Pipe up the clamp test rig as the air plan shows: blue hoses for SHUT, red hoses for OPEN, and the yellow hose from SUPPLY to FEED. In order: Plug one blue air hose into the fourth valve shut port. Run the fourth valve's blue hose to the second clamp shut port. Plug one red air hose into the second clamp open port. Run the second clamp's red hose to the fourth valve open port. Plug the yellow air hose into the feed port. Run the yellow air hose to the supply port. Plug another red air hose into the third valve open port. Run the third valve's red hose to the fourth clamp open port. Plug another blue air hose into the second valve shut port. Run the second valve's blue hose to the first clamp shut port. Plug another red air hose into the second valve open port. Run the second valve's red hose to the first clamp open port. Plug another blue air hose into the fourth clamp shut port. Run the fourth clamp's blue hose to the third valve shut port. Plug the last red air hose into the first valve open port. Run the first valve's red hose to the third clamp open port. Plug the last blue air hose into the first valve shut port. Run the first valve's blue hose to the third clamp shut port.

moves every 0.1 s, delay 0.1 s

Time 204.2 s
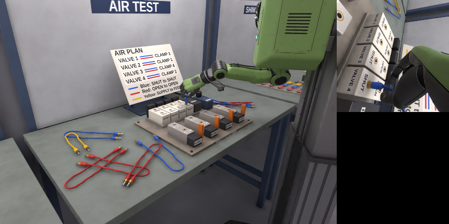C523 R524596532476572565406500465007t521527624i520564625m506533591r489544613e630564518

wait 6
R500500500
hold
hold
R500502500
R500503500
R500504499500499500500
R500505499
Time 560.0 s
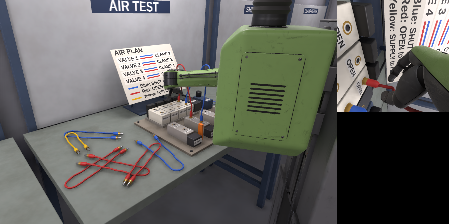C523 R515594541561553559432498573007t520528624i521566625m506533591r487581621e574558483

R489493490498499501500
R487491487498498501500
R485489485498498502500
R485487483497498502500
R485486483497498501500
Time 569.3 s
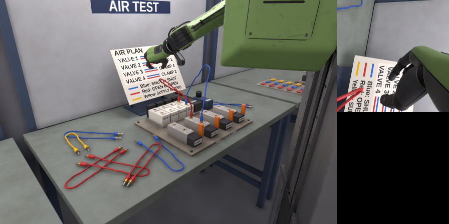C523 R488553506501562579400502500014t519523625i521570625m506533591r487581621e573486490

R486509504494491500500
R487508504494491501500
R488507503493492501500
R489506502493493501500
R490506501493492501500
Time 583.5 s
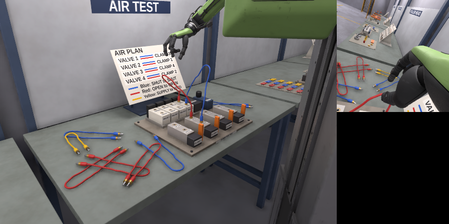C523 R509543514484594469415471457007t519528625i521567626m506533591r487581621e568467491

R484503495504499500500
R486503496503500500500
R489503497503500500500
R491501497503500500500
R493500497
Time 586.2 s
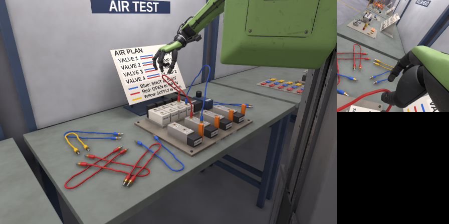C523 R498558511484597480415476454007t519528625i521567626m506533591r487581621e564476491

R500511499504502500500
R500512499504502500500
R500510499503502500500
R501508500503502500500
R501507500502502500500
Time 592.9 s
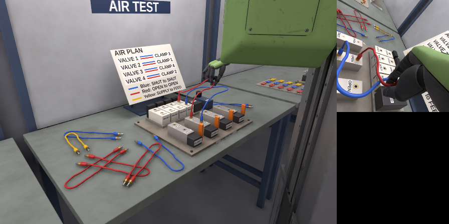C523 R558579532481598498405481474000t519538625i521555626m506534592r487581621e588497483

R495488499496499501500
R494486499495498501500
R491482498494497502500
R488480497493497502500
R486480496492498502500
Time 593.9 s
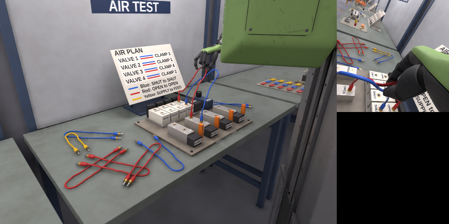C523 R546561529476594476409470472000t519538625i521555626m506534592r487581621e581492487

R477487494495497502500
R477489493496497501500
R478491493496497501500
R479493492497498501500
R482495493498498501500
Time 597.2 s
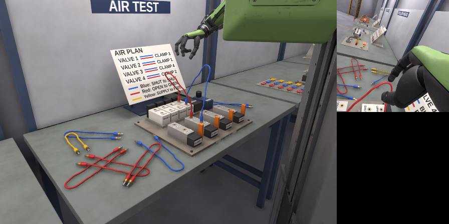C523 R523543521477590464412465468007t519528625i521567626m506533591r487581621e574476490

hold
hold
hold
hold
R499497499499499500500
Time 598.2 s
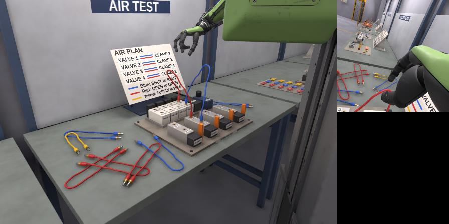C523 R521538519478589459414463466007t519528625i521567626m506533591r487581621e573474490

R498491497497498500500
R498492497
R499495498499499500500
hold
hold
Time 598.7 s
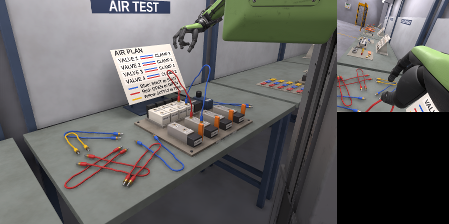C523 R521534518479587455415461465007t519528625i521567626m506533591r487581621e572473490

hold
Rt500499500r500515500
Rr500517500
Rr500517499
Rr498517497
Rr498517496
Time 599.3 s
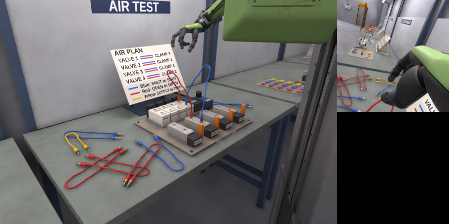C523 R521534518479587455414461465008t519528625i521567626m506533591r487599621e572473490

Rr498516495
Rr498516493
Rr498516492
Rr499515491
Rr499514491
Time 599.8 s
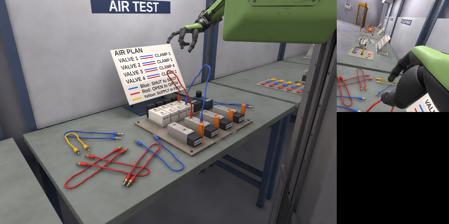C523 R521535518479587455414461465008t519527625i521567626m506533591r484626612e572473490

Rr499510492
Rr499508494
Rr499506495
R500501500500501499500r500504497
R499501502500502498500r500504496
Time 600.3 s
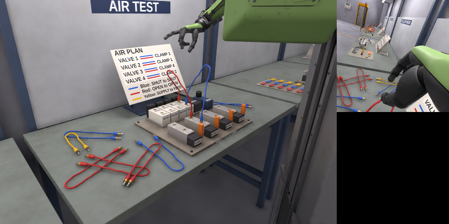C523 R521535518479587455414461466008t519527625i521567626m506533591r482642600e572473490

R499502503500503496500
R499502504500504495500r500502498
R499503504499505494500
R499504505499506493500
R499505507499507492500
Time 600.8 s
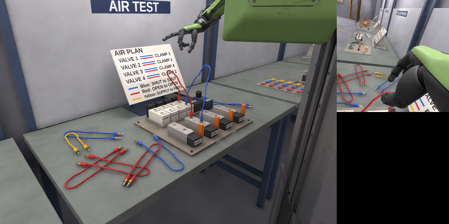C523 R520536520483588456409469473008t519527625i521567626m506533591r482645597e571472490

R498505508499508491500
R498505508499508490500
R498505508500508491500
R498505508500508492500
R499505507500508492500
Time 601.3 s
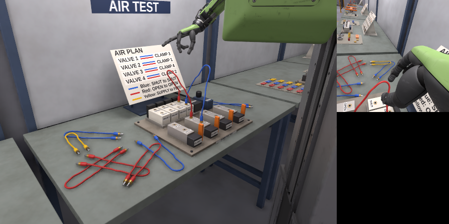C523 R520539524492590456402485487008t519527625i521567626m506533591r482645597e568470491

R499504506500507493500
R499504505500506495500
R499503505500505496500
R500503504500504496500
R500502503500503496500
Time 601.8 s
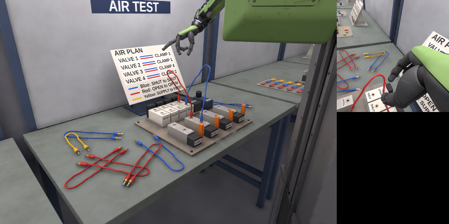C523 R520541527497590456400496498008t519527625i521567626m506533591r482645597e566469491

R499502502500503497500
hold
R500500500
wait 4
B500500502
B500500510
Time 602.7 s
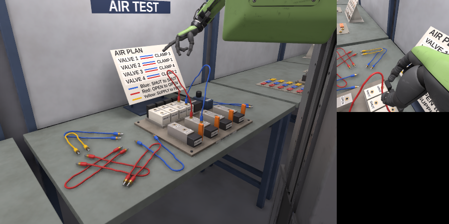C523 R520542528498590456400499502008t519527625i521567626m506533591r482645597e565468491

B500500523
B500500535
R497500499 B500500546
B500500555
R498499499 B500500563
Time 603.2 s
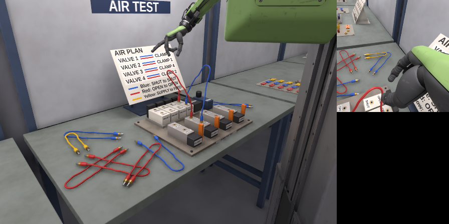C523 R504542523502590456400499492008t519527625i521567626m506533591r482645597e553468491

R499499499 B500500568
B500500573
B500500576
R499500499 B500500578
B500500577
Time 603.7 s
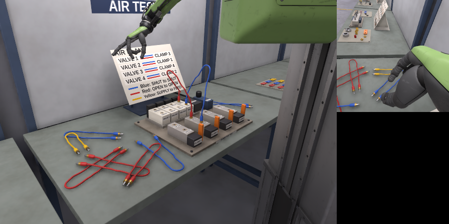C523 R463542503514590458406499466008t519527625i521567626m506533591r482645597e519468485

B500500574
B500500569
B500500563
B500500555
B500500545
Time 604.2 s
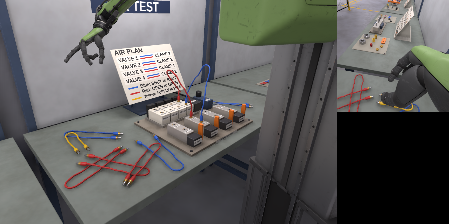C523 R428542471525590464419499442008t519527625i521567626m506533591r482645597e487468469

R501500501 B500500535
B500500524
R502500502 B500500512
hold
hold
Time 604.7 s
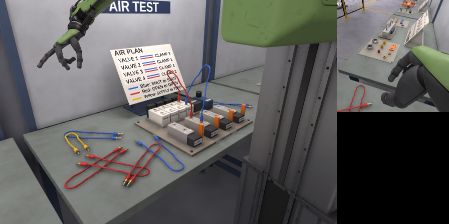C523 R416542455529590467426499433008t519527625i521567626m506533591r482645597e475468459

hold
R500499500
hold
hold
hold
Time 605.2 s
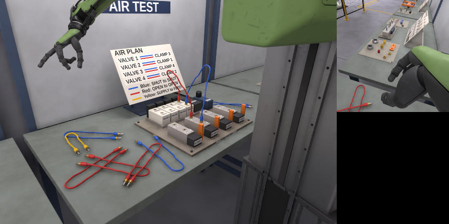C523 R416542455529590467426499433008t519527625i521567626m506533591r482645597e475468460

hold
R500502500
R500507500e500507500
R500512500e500513500
R500515500e500516500
R499518500e500517500
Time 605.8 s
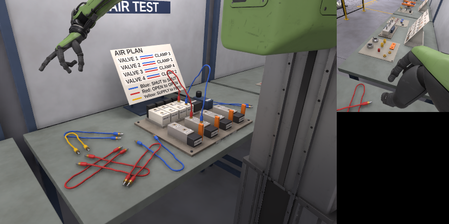C523 R417546455529590467426499433008t519527625i521567626m506533591r482645597e475471460

R500522500e500521500
R500526500e501523500
R500526499e501523501
R499525500e500522500
R499524500e500522500
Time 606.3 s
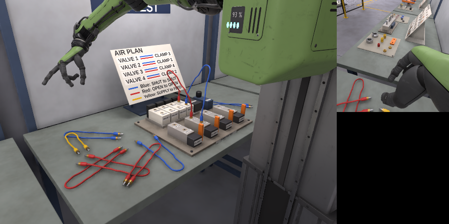C523 R417559455528590467426499433008t519527625i521567626m506533591r482645597e475483460

R500522500e500522500
R500523500e500522500
R499523500e500522500
R499523500e500522500
R499522501e500522500
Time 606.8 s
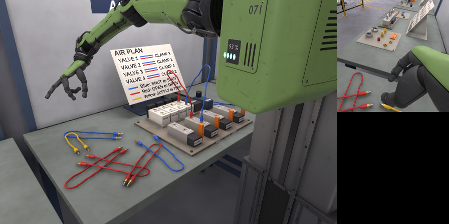C523 R417572455528590467426499433008t519527625i521567626m506533591r482645597e475496460

R499522501e500522500
R499523500e500522500
R499523500e500522500
R499522500e500522500
R499521500e500522500
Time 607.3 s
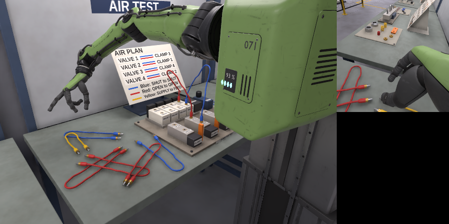C523 R417584455528590467426499433008t519527625i521567626m506533591r482645597e475508460

R500523500e500522500
R500524500e500522500
R500523500e500522500
R499522500e500522500
R499522500e500522500
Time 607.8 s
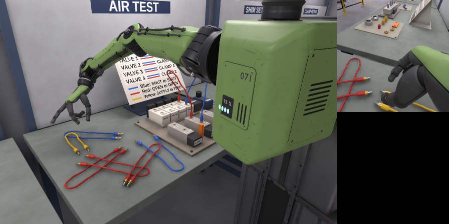C523 R417596455528590467426499433008t519527625i521567626m506533591r482645597e475521460

R499523500e500522500
R499522500e500522500
R500520501e500521500
R500516501e499520499
R499511500e499514499
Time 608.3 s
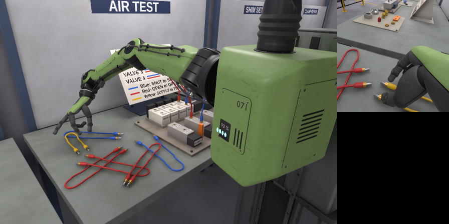C523 R417608455529590467426499433008t519527625i521567626m506533591r482645597e475533460

R500507499
hold
hold
hold
hold
hold
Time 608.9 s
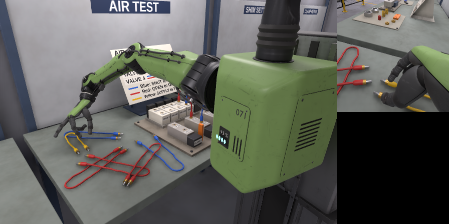C523 R416610455529590467426499433008t519527625i521567626m506533591r482645597e475537460

R500500500
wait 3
R500503499
R500506498501500500500
R499508498502501501500
R500509498502501502500
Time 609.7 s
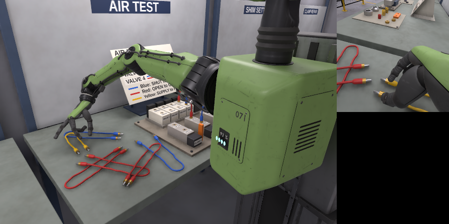C523 R416612455529590468426499433008t519527625i521567626m506533591r482645597e475538460

R501512498502502502500
R501514498502502502500
R500513499502501501500
R499511499502501501500
R499509499502501501500
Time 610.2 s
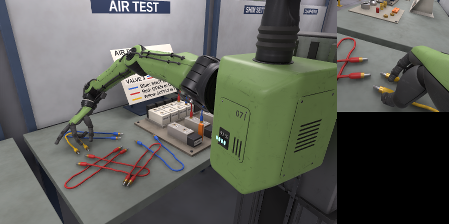C523 R416619454525592470424500435008t519527625i521567626m506533591r482645597e476539460

R501506500502501501500
R501505500502501501500
R501504500
R501503500501501501500
hold
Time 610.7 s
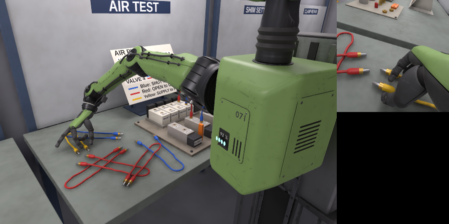C523 R416622454523593472423500436008t519527625i521567626m506533591r482645597e476539461

R500499499
hold
hold
R500500500
R500501500
R498502500501501501500
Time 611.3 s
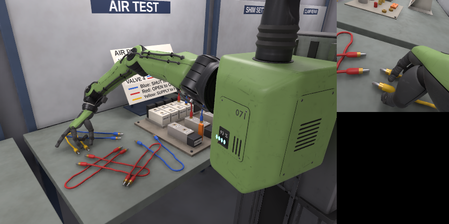C523 R416622454523593473423500436008t519527625i521567626m506533591r482645597e477539461

R498503501501501502500
R499504500501501501500
R500504500
hold
Rt500499500
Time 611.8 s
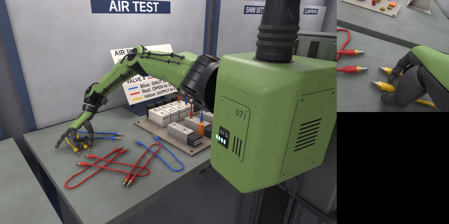C523 R415624454521594474422500438008t520527625i521567626m506533591r482645597e477539461

Rt501499500
Rt502499500
Rt504495500i500492499
Rt504507501i501491500
Rt501508500i501493500
Rt497509500
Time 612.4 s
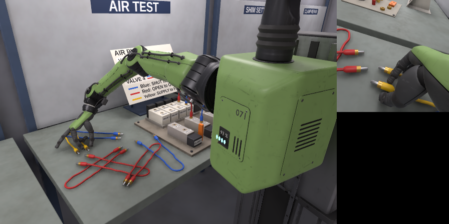C523 R415624454521594474422500438004t524528625i521561626m506533591r482645597e477539461

Rt494502500
Rt494503500i500498500
Rt494502500i500496500
Ri500495499
Ri500494499
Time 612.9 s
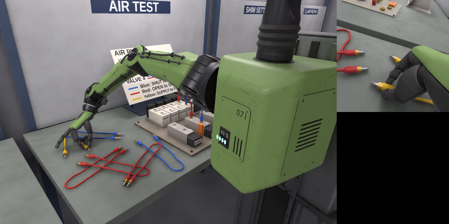C523 R416624454521594474422500438000t521534625i522559627m506533591r482645597e477539461

Rt497501500
Rt498501500
Rt499501500
Rt500501500
Rt500501500
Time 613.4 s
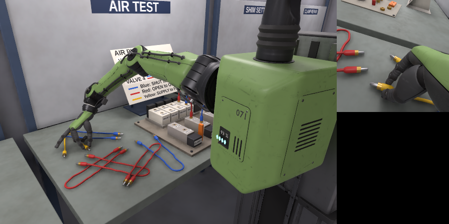C523 R415624454521594474422500438000t521533626i522558627m506533591r482645597e477539461

Rt501500500
hold
hold
Rt499501500
R501500500
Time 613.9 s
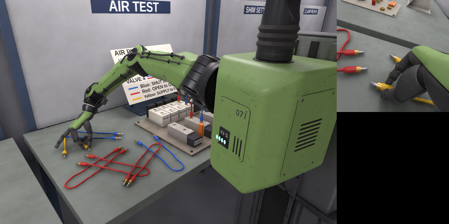C523 R415624454521594474422500438000t522532626i522557627m506533591r482645597e477539461

R500498500499499500500t498501500
R500496500499499500500
R500495500499499499500
R500494500499499499500
R500495500t500503499
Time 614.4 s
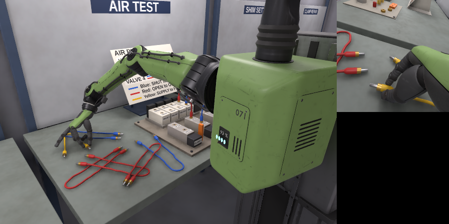C523 R416622454522594473423500437000t520531626i522556626m506533591r482645597e477539461

R499497500t501503499
R500498500
hold
hold
R500500499500500500500
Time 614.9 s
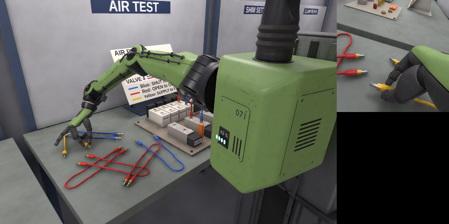C523 R415621455522594472423500436000t521531626i522556626m506533591r482645597e476539461

hold
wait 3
R500499500499501499500
R500498500498503498500
R501497501497504497500
R501496501497505496500
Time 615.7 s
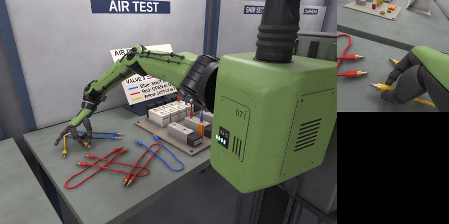C523 R415620454523593471421500438000t521531626i522556626m506533591r482645597e477539461

R500495501496506496500
R500495501495507496500
R500495501494508496500
R500495501494508496500
R501494501494508496500
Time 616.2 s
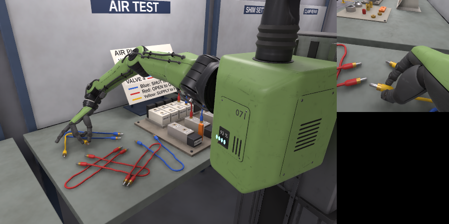C523 R416618455525588460414501448000t521531626i522556626m506533591r482645597e478540462

R501494501493508496500
R501496501493507496500
R501498501494507497500
R500499501496506498500
R500499501497505498500
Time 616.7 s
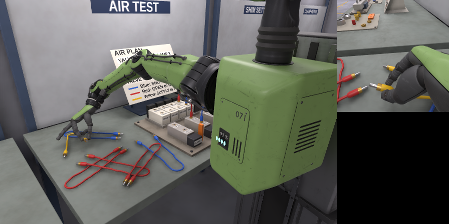C523 R416615455525581446408502461000t521531626i522556626m506533591r482645597e481543463

R501500500497505498500
R501500500497504499500
R501500500498503500500
R501500500498503499500
hold
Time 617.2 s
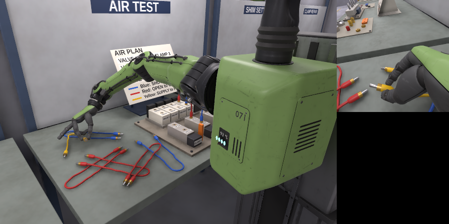C523 R416615455523577440405503468000t520531626i522556626m506533591r482645597e483545464

hold
hold
R500502500499501501500
R501504500497503503500
R501507501496504503500
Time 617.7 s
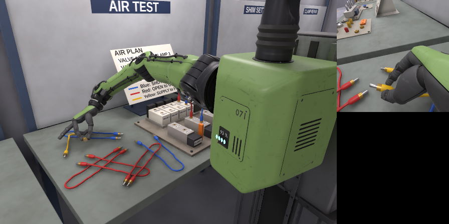C523 R416616455522576438405503470000t520531626i522556626m506533591r482645597e483545465

R501509501496504503500
R501510500497504503500
R501511500498504502500
R501509500500504502500
R501508500500504502500
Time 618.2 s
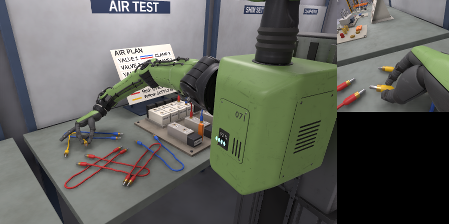C523 R416620455513573432403496477000t520531626i522556626m506533591r482645597e488552466

R501507500500503501500
R501506500500502500500
R500504500
R500504500500501500500
R500504500t499500500
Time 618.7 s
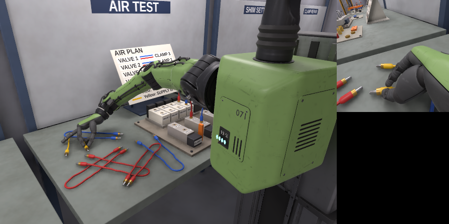C523 R416623455508573432402494482000t521534625i522554626m506533591r482645597e490554467

Rt498500500
Ri499497499
Rt497500500
hold
Rt501491500i501508501
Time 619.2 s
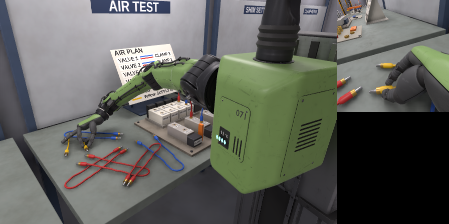C523 R416624455508573432402494483000t520533625i522556626m506533591r482645597e490554467

Rt503485499
Rt503485498i500508500
Ri500505500
Rt499501500i499502500
Rt498507501i499501499
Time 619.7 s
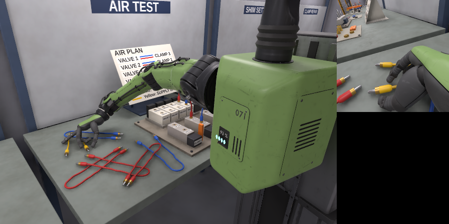C523 R416624455508573432402494483016t522518624i523565627m506533591r482645597e490554467

R500500500t498508501i499501499
Rt498506500
Rt497507500
Rt496507500
Rt496507500
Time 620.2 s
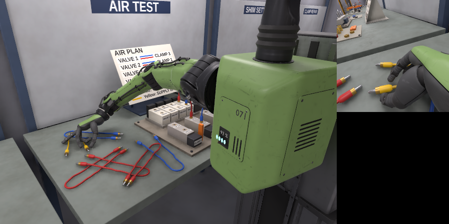C523 R416624455508573432402494483009t521526625i522567626m506533591r482645597e490554467

hold
Rt497500499
Rt497495499
Rt498489499
Rt500487499
